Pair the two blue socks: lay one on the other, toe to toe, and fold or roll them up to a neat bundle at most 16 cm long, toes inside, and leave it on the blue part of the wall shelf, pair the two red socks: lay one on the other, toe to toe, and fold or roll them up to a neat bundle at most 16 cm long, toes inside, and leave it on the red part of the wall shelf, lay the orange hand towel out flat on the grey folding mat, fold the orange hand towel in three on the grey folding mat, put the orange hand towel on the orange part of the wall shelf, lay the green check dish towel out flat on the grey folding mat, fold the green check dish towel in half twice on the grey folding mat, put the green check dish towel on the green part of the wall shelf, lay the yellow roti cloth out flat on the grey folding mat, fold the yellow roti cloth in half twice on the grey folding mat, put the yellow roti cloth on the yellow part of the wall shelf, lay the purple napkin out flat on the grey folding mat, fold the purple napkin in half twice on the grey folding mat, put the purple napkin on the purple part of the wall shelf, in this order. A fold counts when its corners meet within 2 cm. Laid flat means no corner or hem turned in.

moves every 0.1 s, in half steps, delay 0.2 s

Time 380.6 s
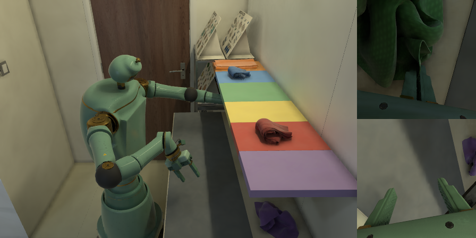C529 R508699480551585487582447479070e434649431 L586724611507600499401507515003e512664631

L470470502496500481500
L460472502497498482500e471500587
L444476501497498485500
L430478501496498488500
L417478505497498490500
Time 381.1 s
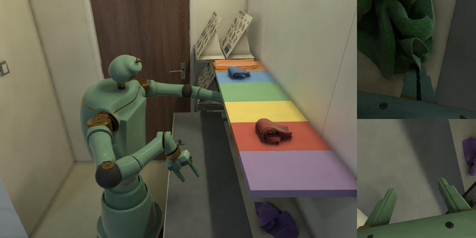C529 R508700480551585487582447479070e434650431 L575716611526597497404526514003e505666655

L409476507497498490500
L411468507497496492500
L415462509498496494500
L420450508499496496500
L420438508499496498500
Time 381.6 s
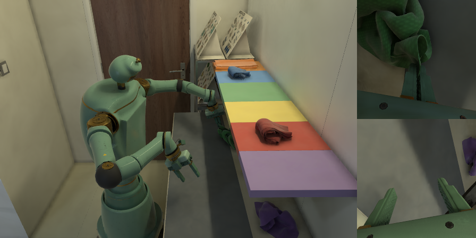C529 R508699480551585487582447479070e434649431 L554709613534594496407535510003e493662674

L421426507500496500500
L427420508500496500500
L440416509500496497500
L455412510499496496500
L469406508501496494500
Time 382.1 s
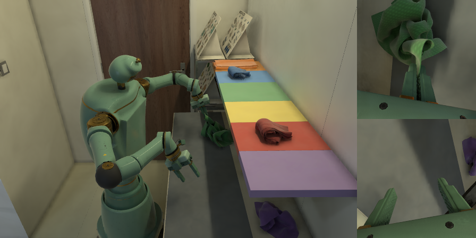C529 R508699480551585487582447479070e434649431 L533687615538592497408538506003e486652682

L476402505500496493500
L482398506500496490500
L485394510500496490500
L488388514500496490500
L489384515499498488500
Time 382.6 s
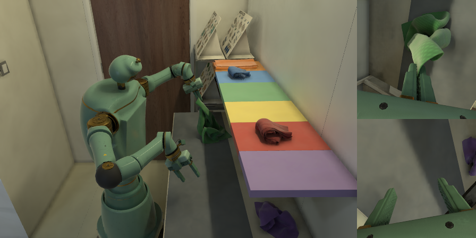C529 R508699480551585487582447479070e434649431 L527662617545589498411545503003e485640683

L492386513499498488500
L494390512500496490500e489434491
L494396512500498490500e478430494
L493398510501500487500e470434497
L493406510499500486500e472442495
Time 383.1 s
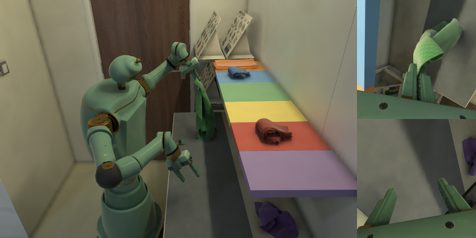C529 R508700480551585487582447479070e435650431 L525632621553585499415553501003e482624681

L494410509499498486500
L496408508501498487500
L495408506499500488500
L495410506499500488500
L493416507501500487500
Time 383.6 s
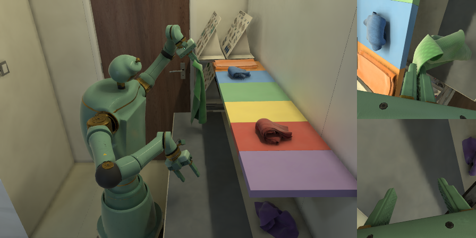C529 R508700480551585487582447479070e434649431 L524606623562578499422562501002e477609678

L495422503501500487500
L497426500499500488500e482460478
L499430498500500490500
L498436501500500490500
L498462501
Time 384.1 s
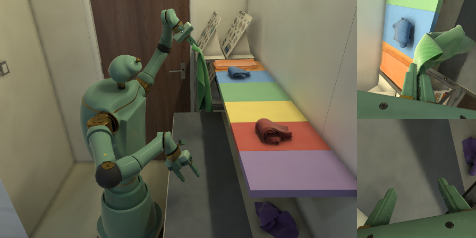C529 R508699480551585487582447479070e434649431 L523582624570571499429570501002e472598672

L500486503
hold
hold
hold
hold
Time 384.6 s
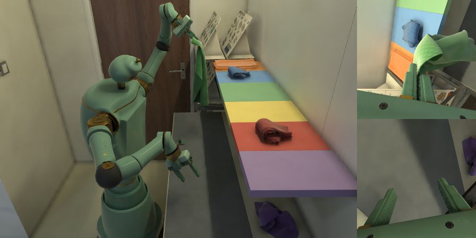C529 R508699480551585487582447479070e434649431 L523579625571570499430571501002e472596671

hold
hold
hold
hold
hold
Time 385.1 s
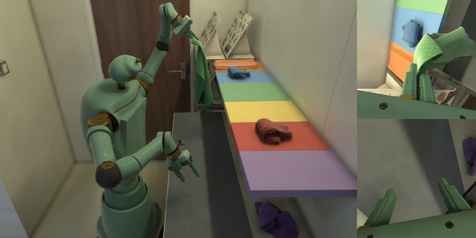C529 R508699480551585487582447479070e434649431 L523579625571570499430571501002e472596671

hold
hold
hold
hold
hold
